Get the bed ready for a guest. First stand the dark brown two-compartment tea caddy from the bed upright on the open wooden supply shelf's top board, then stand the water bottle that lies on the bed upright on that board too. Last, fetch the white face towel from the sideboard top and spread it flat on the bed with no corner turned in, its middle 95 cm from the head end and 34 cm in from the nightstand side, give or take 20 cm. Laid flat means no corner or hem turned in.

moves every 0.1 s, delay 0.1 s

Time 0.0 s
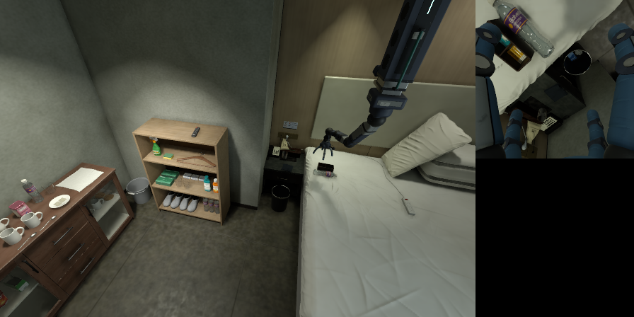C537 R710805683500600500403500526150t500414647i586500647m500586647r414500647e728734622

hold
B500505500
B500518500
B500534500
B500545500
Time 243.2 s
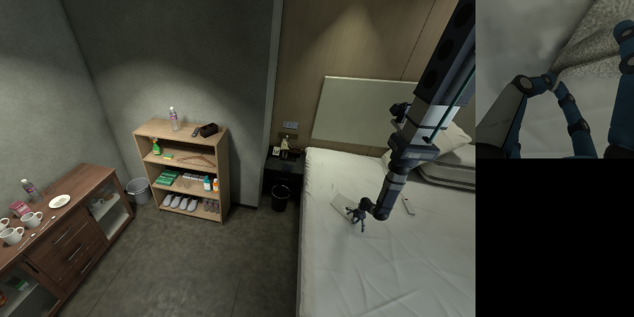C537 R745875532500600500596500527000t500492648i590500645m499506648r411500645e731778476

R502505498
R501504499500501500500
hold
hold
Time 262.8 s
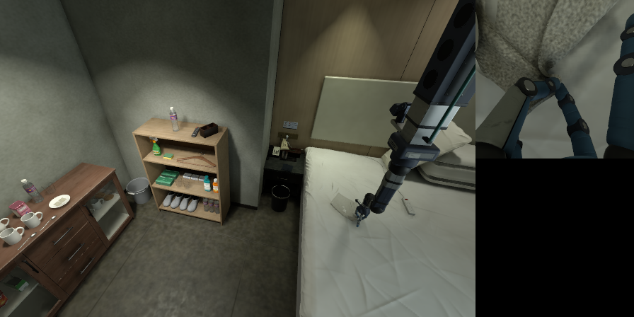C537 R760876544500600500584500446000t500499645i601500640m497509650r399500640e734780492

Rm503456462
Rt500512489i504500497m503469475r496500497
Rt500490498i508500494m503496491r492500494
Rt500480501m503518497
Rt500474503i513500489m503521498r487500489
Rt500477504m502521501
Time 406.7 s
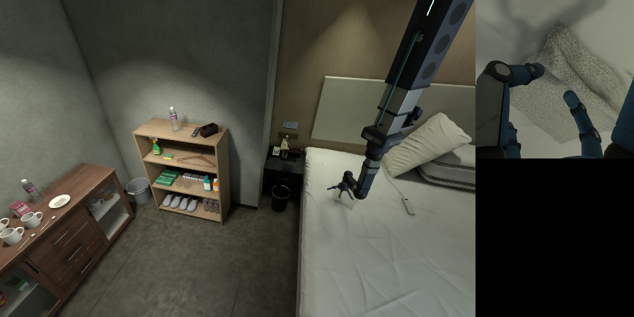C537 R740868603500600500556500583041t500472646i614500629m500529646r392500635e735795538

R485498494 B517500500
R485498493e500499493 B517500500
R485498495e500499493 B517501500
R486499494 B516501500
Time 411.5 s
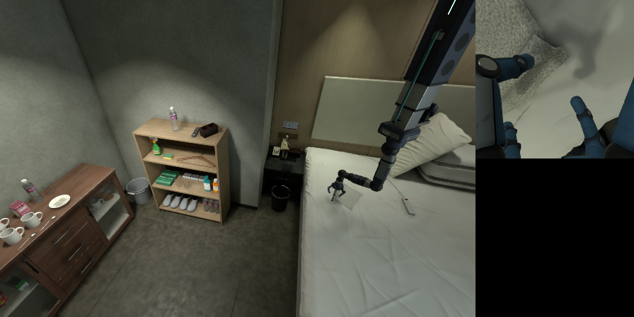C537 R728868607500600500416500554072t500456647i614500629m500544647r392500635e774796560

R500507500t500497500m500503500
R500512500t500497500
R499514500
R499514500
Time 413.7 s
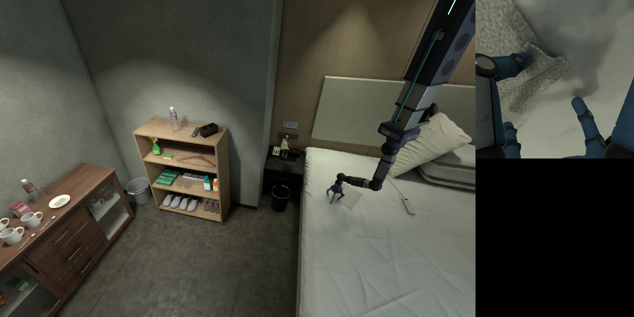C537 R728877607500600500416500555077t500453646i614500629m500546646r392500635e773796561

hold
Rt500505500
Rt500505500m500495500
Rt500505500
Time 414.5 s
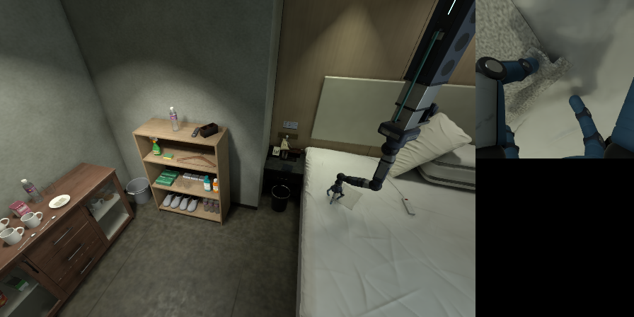C537 R728877607500600500416500555060t500464647i614500629m500540646r388500631e773796561

R500502500t500505500m500496500
Rt500505500m500496500
R500501500t500505500m500496501
Rt500506500m500496501
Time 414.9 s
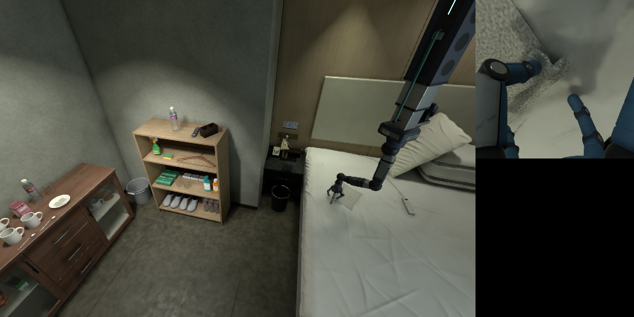C537 R728877607500600500416501555052t500468647i614500629m500536646r387500631e773796561

Rt500506500m500496500
Rt500506500m500495500
Rt500506500m500494500
R500501500t500506500
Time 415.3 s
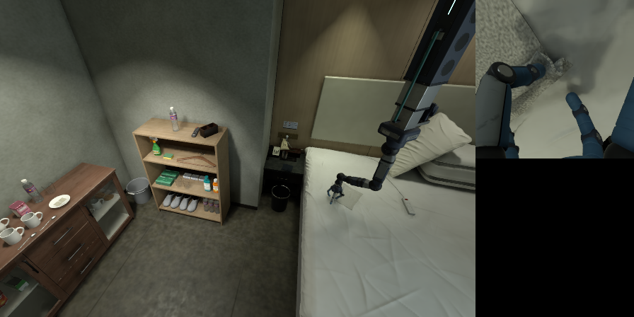C537 R728877607500600500416500555042t500475647i614500629m500532647r387500631e773796561

Rt500506500m500495500
Rt500506500m500495500
Rt500507499m500495500
Rt500507499m500495500
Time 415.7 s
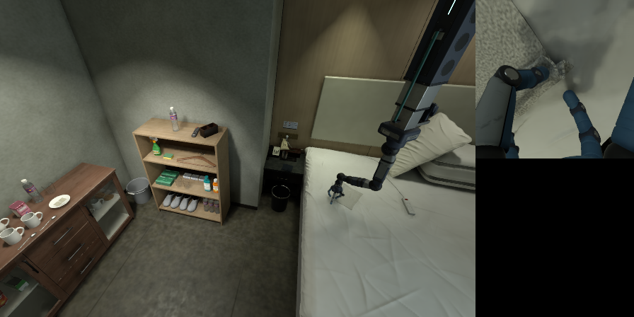C537 R728877607501600499416501555030t500481647i614500629m500526647r387500631e773796561

R499500501t500506499m500495500
R500500500t500505500m500495500
Rt500505500m500495500
Rt500505500m500495500
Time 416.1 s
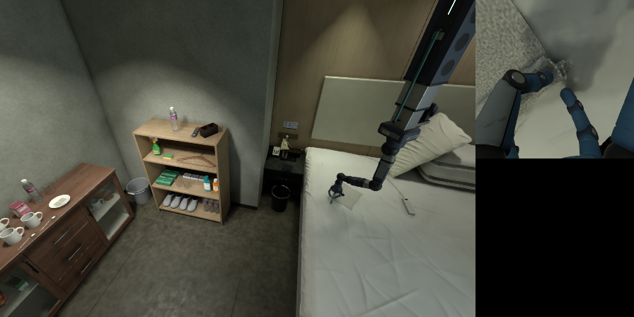C537 R728877607500600500416500555017t500488647i614500629m500521647r387500631e773796561

Rt500505500m500495500
R500501500t500505500m500495500
Rt500505500m500494500
Rt500505500m500495500
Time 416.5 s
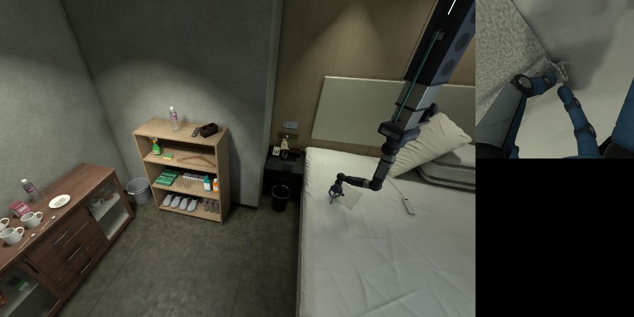C537 R728877607500600500416500555005t500494647i614500629m500515647r387500631e773796561

Rt500505500m500494500
Rm500494500
Rm500494499
Rm500493499
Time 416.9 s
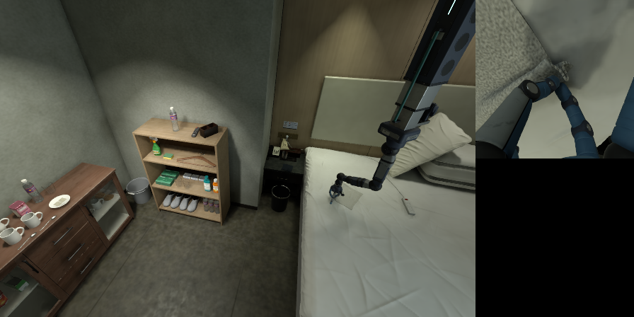C537 R728877607500600500416500555000t500498648i614500629m500510648r387500631e773796561

Rm500493499
Rm500492499
Rm500491501
R502502498t500509495m500487495
Rt500521487i496500504m500474481r501500501
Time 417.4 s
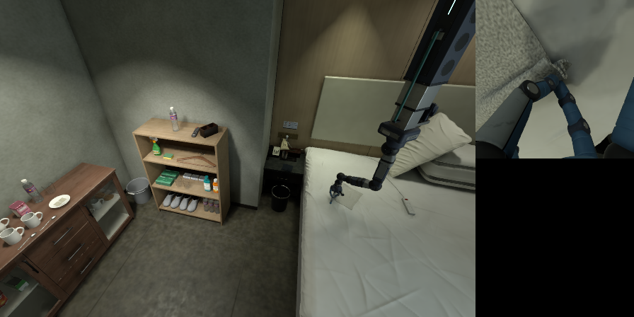C537 R727876608499600500416499555000t500494650i614500629m500506650r387500631e773796561

R503503498t500531477i494500505m500463465r504500503
Rt500532475i494500505m500460462r507500505
R501501499i494500505r507500505
Rt500529477i494500505m500459464r507500505
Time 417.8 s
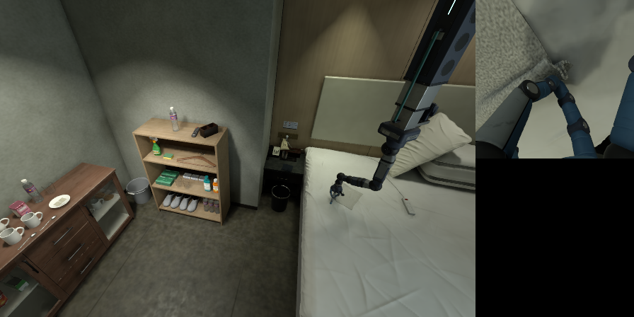C537 R728876607500600500416500555000t500498647i609500634m500507649r393500635e773796561

Ri493500505r507500504
Rt500529478i494500504r507500504
R500499500r507500504
R500497500i495500503r507500504
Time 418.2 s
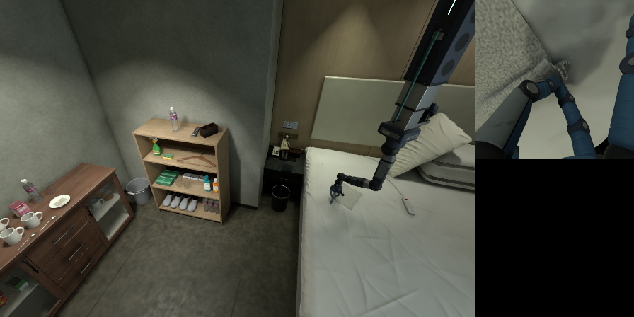C537 R728876607500600500416500555000t500498647i601500639m499507649r401500640e773796561

R500494500i495500503r507500504
R500492500i495500503r506500503
R501491500
R501491500i497500501r503500501
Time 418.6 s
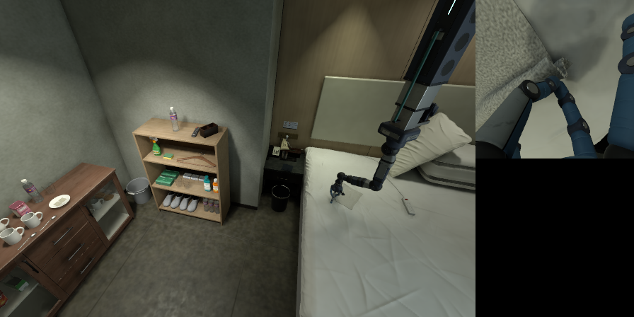C537 R728874607500600500416500555000t500498647i597500642m499507649r408500644e774796560

R500492500
R500495499i498500501
Ri496500502
hold
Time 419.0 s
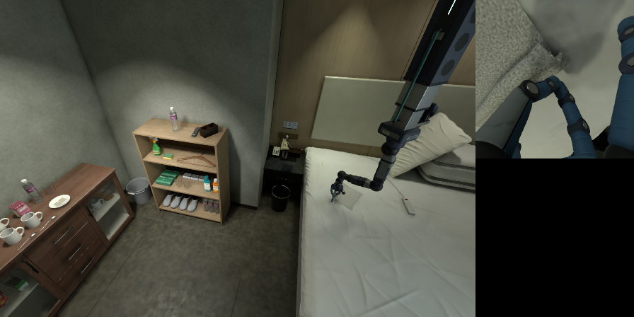C537 R728871607500600500416500555000t500498647i594500643m499507649r411500645e774796560

Rt500497499i506500496m501498498r490500495
Ri514500491r483500491
Rt500497499i517500489m500499498r481500489
Rt500502498m500495497
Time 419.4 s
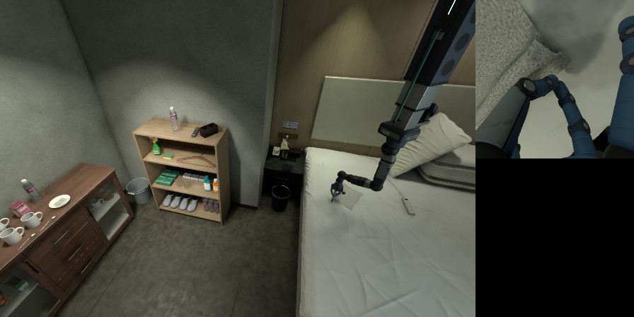C537 R728871607500600500416500555000t500494647i600500639m500507648r399500639e774796560

R495500500t500498499i507500495m500500498r493500494
R488499499t500487500i506500496m500512500r495500496
R484499497t500479501i505500496m500521500r495500495
R485499497t500480500i504500496m500521500
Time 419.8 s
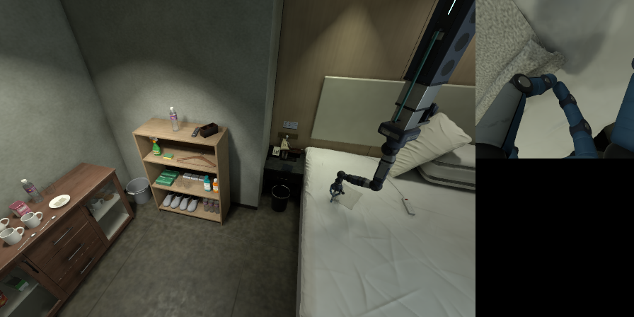C537 R725870606500600500416500554009t500487647i612500632m500512647r388500632e772796562

R490499498
Ri504500496r496500496
R500500500t500499500i504500496m500502500r496500496
Rr496500496
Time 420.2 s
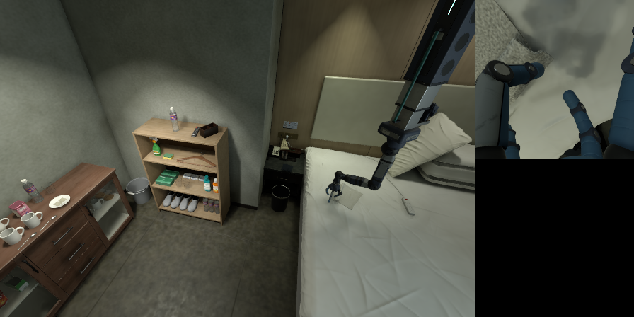C537 R721870606500600500416500555042t500471646i611500632m500529647r389500632e771796563

Rt500499500m500501500
R502497503500509500500t500495500m500505500
R506493507500520500500t500492500m500508500
R510490511500531500500t500490500i504500496m500511500r496500496
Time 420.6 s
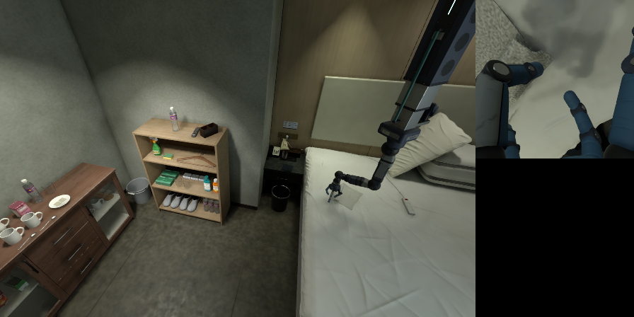C537 R722869607500600500422500562048t500468647i610500633m500531647r390500633e771796563

R513487513500540500500t500489500m500512500
R514486514500544500500t500489500m500512500
R515486514500545500500t500489500m500512500
R517485513500545499500t500489500i504500496m500512500r496500496
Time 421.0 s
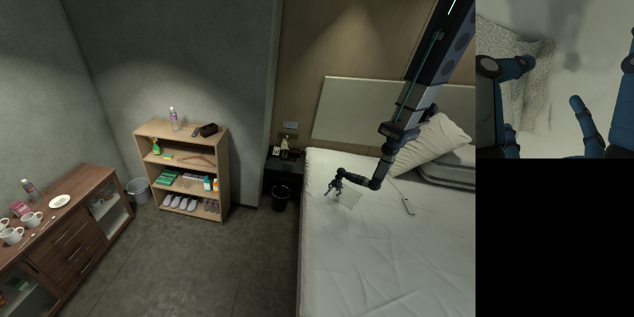C537 R728863612499600500472500596075t500454647i610500633m500545647r390500633e772796562

R517485512500546499500t500489500m500512500
R518485511500546500500t500489500m500512500
R518485510500545500500t500489500m500512500
R519485508500545499500t500491500i504500496m500509500r496500496
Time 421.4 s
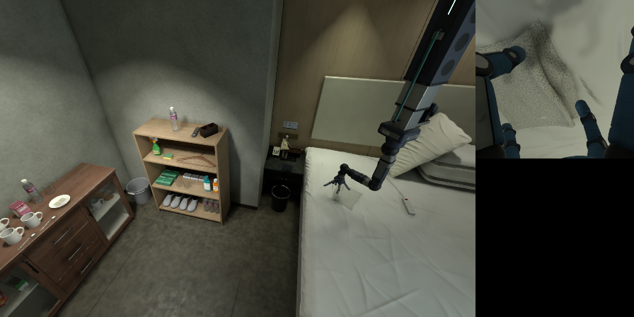C537 R735856617499600500540501591102t500441647i610500633m500559647r390500633e771796561

R519485508500545499500
R516488506500538499500
R512491504500529500500
R507494502500517500500i504500496r496500496
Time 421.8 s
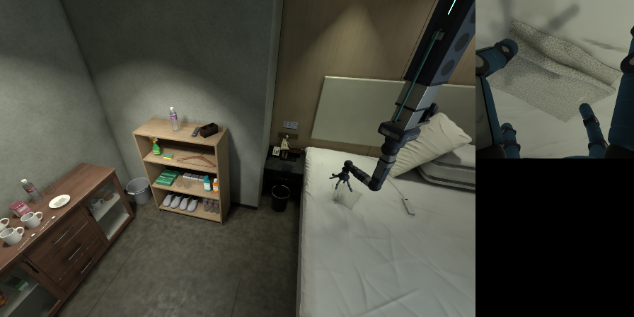C537 R743851620500600500586500551116t500434647i610500633m500566647r391500634e771796560

R503498501500506499500
hold
hold
R503500504500500500500i504500496r496500497
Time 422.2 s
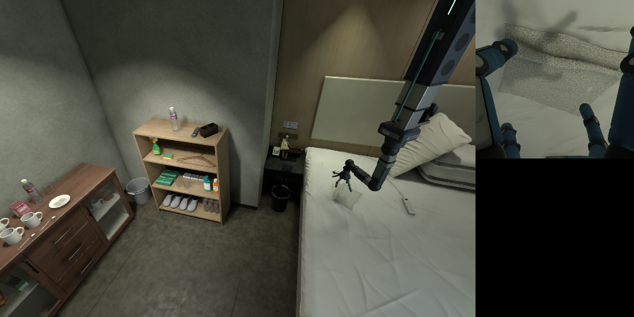C537 R744850621500600500591500542116t500434647i609500634m500566647r391500634e771796560

R506500511
R509500517
R511500520r496500496
R510500517i504500497
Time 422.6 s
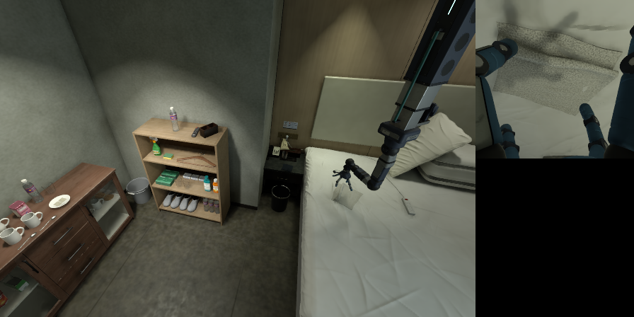C537 R747850626500600500591500542116t500434647i609500634m500566647r388500632e769796565

R508500513r496500497
R504500506r498500498
Ri504500496r496500497
R500500500
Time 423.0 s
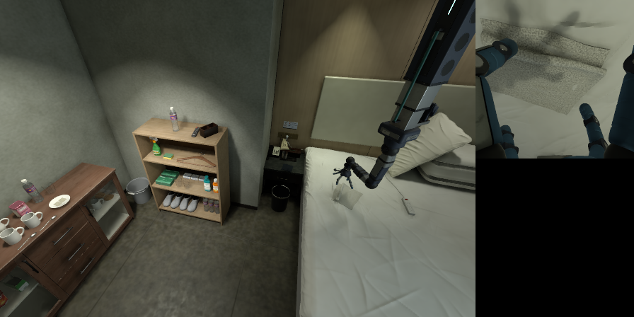C537 R750850631500600500591500542116t500434647i611500632m500566647r387500630e768796567

Ri504500497r499500499
R500501500500499500500t500498500i502500498m500502500
R497505498500496500500t500495500i504500496m500505500r499500499
R495511495500491500500i502500498
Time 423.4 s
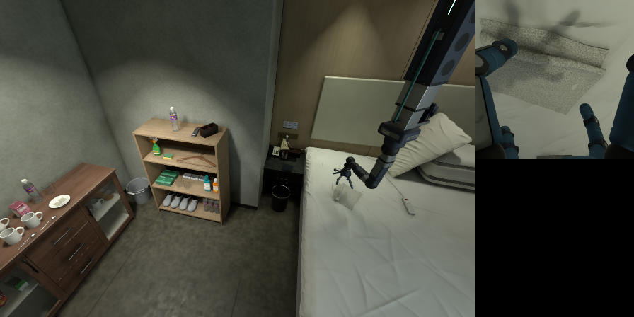C537 R750850631500600500590500544118t500433647i613500631m500567647r387500631e768796567

R494516493500487500500
R493519492500485500500
R492520491500484500500
R493520490500484501500
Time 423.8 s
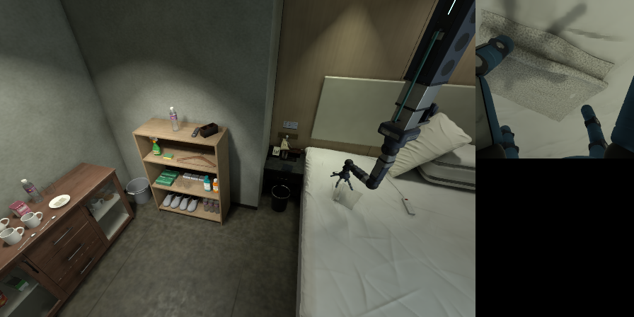C537 R747857628500600500579500561126t500429647i615500629m500570647r387500631e769796564

R494520489501484501500
R495520488501485500500
R496521488500486500500
R497520490500488500500
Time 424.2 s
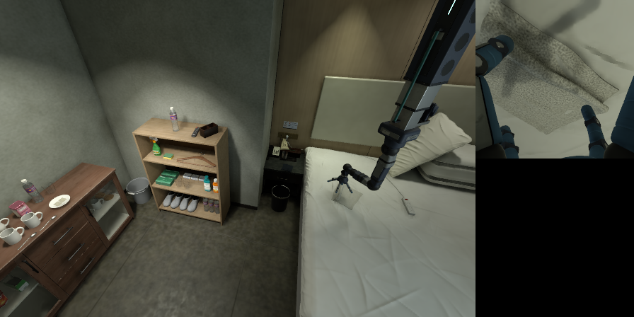C537 R744866623500600500563500578126t500429647i615500629m500570647r387500631e770796561

R500516493500493500500
R502512496
R503510498
R503509498
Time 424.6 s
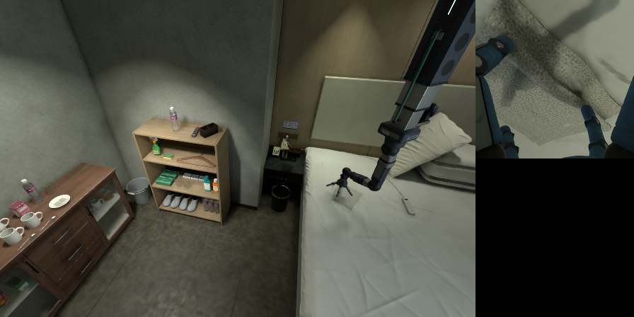C537 R744873620500600500556500583126t500429647i615500629m500570647r387500631e771796560

R503508498
R503507498
R502504498
R501501499
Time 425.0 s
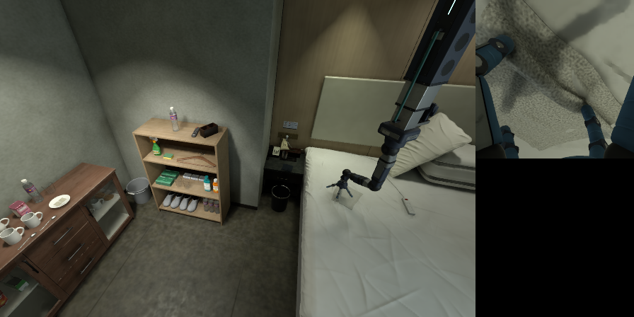C537 R746877619500600500556500583126t500429647i615500629m500570647r387500631e771796560

hold
hold
R497500504500501500500
R494500507
R493500509500501500500
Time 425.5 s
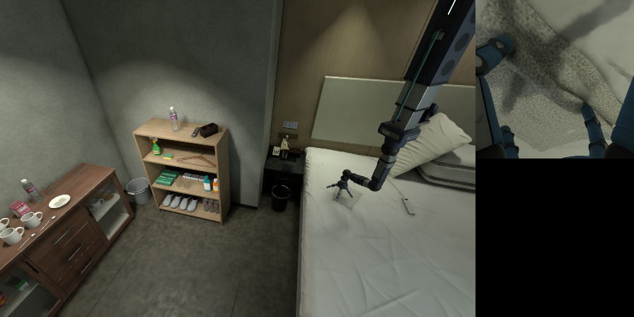C537 R745877620500600500557500582126t500429647i615500629m500570647r387500631e770796562

R493500508500502500500
R493499509
R494500508500501500500
R496500505
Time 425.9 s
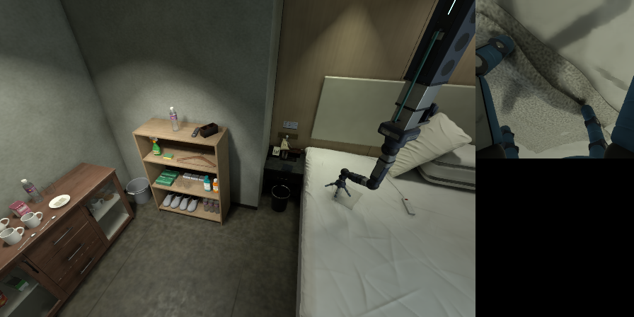C537 R742877624500600500558500581126t500429647i615500629m500570647r387500631e769796566

hold
hold
hold
hold
R496500502500496500500
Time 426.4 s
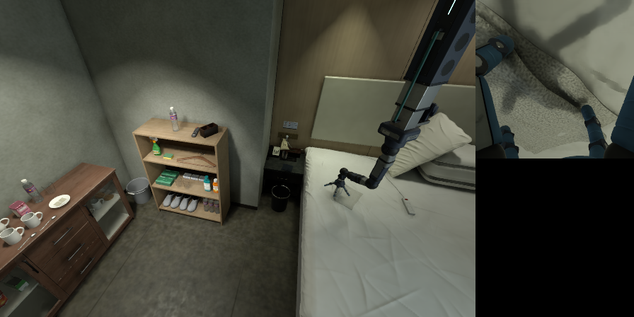C537 R741877625500600500558500581126t500429647i615500629m500570647r387500631e768796566

R493500505500491500500
R491500508500488500500
R491500507500488500500
R490500506500488500500
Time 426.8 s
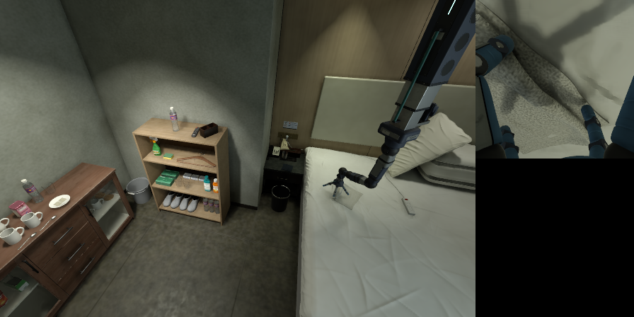C537 R738877627500600500547500588126t500429647i615500629m500570647r387500631e767796570

R490499507500488500500
R490499507500488500500
R489500506500488501500
R489500505500488500500
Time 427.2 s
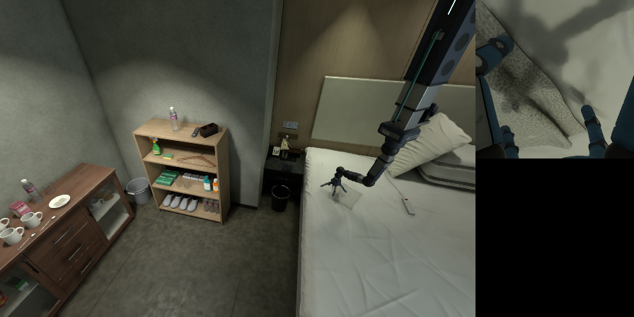C537 R734876630500600500530500595126t500429647i615500629m500570647r387500631e764796574

R489500505500488500500
R489500505500489500500
R491500504500490500500
R494499503500494500500
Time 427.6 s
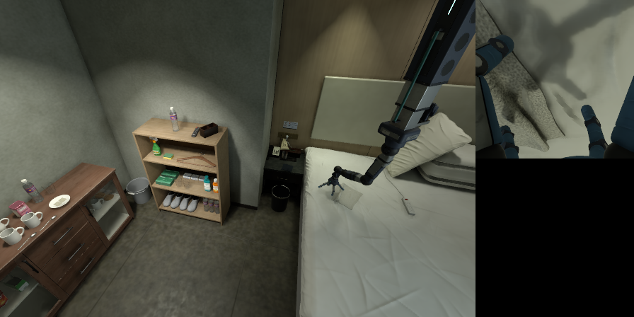C537 R729877632500600500512500599126t500429647i615500629m500570647r387500631e762795577

R498500501
hold
hold
R506496501500504501500t500504500m500499500
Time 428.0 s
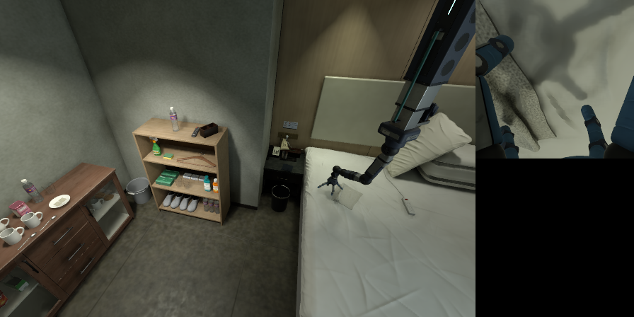C537 R728877632500600500509500600126t500429647i615500629m500570647r387500631e761795578

R513492502500508500500t500508500m500496500
R521488501500512500500t500510500m500492500
R524485501500515500500t500510500m500490500
R528484499500517500500m500489500
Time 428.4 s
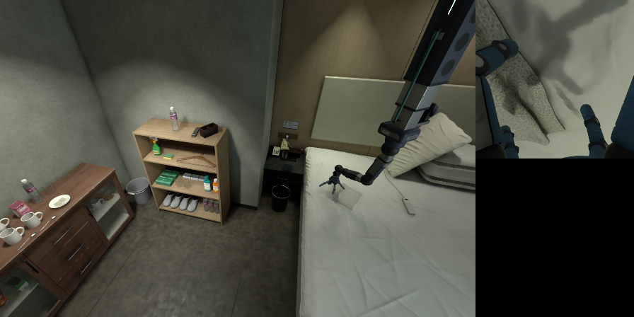C537 R735872633500600500523500597112t500437647i615500629m500565647r387500631e765796574

R527483498500517500500t500504500m500489500
R527482496499517500500t500504500m500489500
R525483495499516500500t500505500m500488500
R520486495500513500500t500507500m500488500
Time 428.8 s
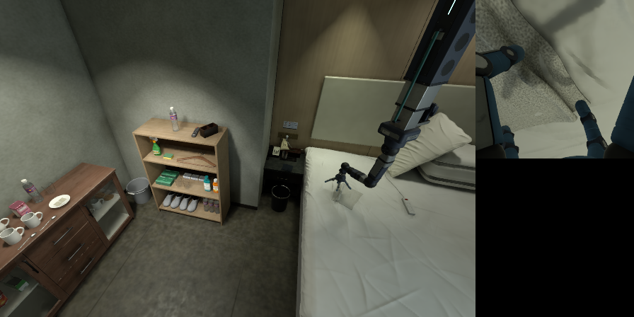C537 R747864632499600500547500588093t500444647i615500629m500552647r387500631e768796568

R515490496500510499500t500507500m500488500
R507495498t500509500m500488500
R502499500t500510500m500488500
Rt500511500m500488500
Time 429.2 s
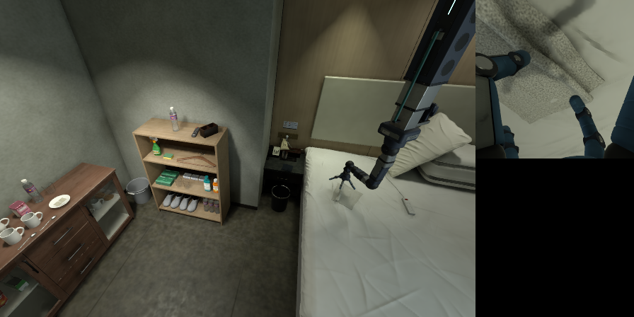C537 R752861630500600500557500582069t500454647i615500629m500538647r387500631e769796565

R500500500t500511500m500494500
Rt500511500m500495500
Rt500501499m500497499 B497500500
Rt500506498i497500503m500487496r500499500 B490501500
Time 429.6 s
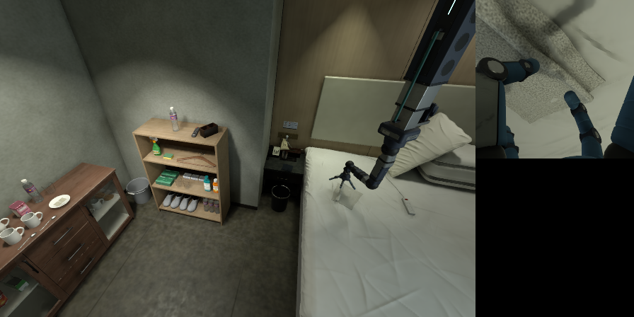C537 R752861630500600500557500582047t500467647i615500629m500530647r387500631e768796565

Rt500502500i500500501m500499500r499500499 B479501500
Rt500503501 B468502500
Rt500503501r498500498 B458502500
Rr497500497 B450503500
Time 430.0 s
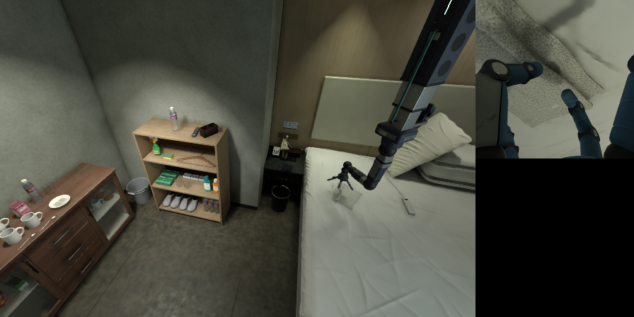C537 R742861627500600500557500582041t500469647i614500630m500526646r388500631e756796561

Rt500502500 B443503500
B438503500
B436503500
B435503500
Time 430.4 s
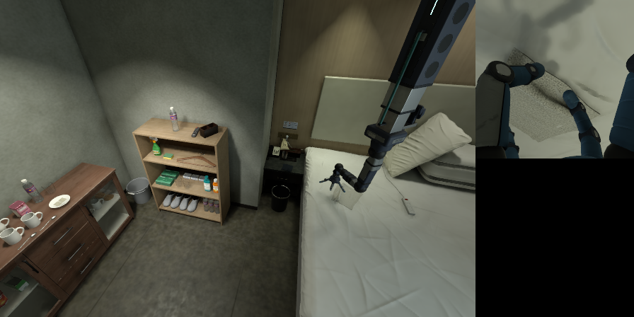C537 R717861619500600500557500582040t500472647i613500630m500528647r387500631e731796553

B436503500
B439503500
B444503500
B450503500
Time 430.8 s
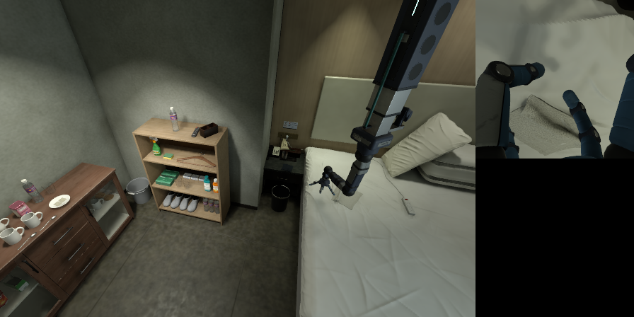C537 R691861610500600500557500582040t500472647i613500630m500528647r387500631e705796544

B458503500
B468502500
B478501500
B489500500
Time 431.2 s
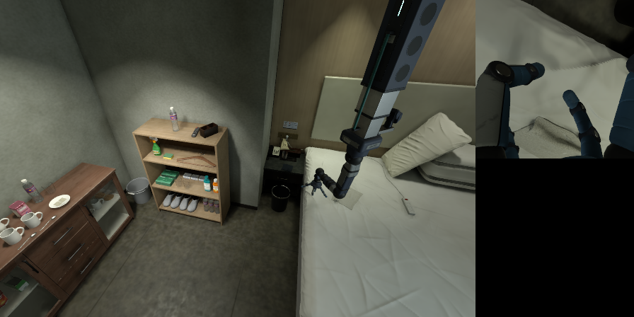C537 R674861604500600500557500582040t500472647i613500630m500528647r387500631e691796540

hold
hold
hold
hold
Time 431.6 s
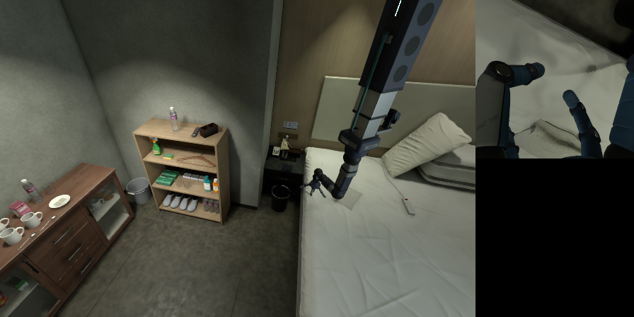C537 R674861604500600500557500582040t500472647i613500630m500528647r387500631e690796539

hold
R502501501
R510504503503500501500
R519507506507500501500
